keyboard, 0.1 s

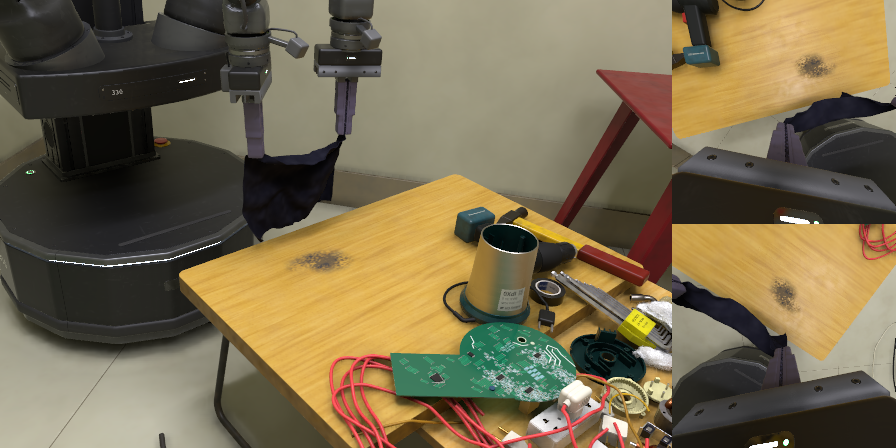R -105 437 979, 6 100 -2, -7 -2 -100, 1. L 41 437 1101, 1 100 -6, -98 0 -21, 2. Camera 937, 3 50 86, 100 -6 0

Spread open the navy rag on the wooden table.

R> x1 L> w1 x2
